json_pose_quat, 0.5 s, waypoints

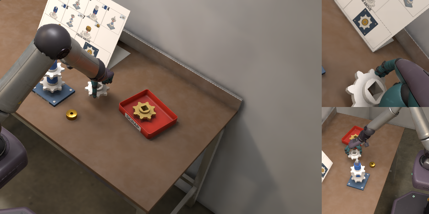R 589 -33 73, 0 0 -100, 94 35 0, 75, tips 15 3 124, 23 90 126, 7 96 125, -10 42 56, -22 41 51. Camera -409 -765 1320, 63 28 -73, 54 -83 15
{"arm": {"position": [0.589, -0.033, 0.073], "rotation": [0.001, -0.571, -0.821, 0.001], "gripper": 0.075, "thumb": [0.015, 0.003, 0.124], "index": [0.023, 0.090, 0.126], "middle": [0.007, 0.096, 0.125], "ring": [-0.010, 0.042, 0.056], "little": [-0.022, 0.041, 0.051]}}

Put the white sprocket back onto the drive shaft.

{"arm": {"position": [0.563, 0.018, 0.270], "rotation": [0.001, -0.574, -0.819, 0.001], "gripper": 0.060, "thumb": [0.016, 0.025, 0.124], "index": [0.024, 0.082, 0.125], "middle": [0.005, 0.084, 0.124], "ring": [-0.011, 0.042, 0.056], "little": [-0.022, 0.042, 0.051]}}
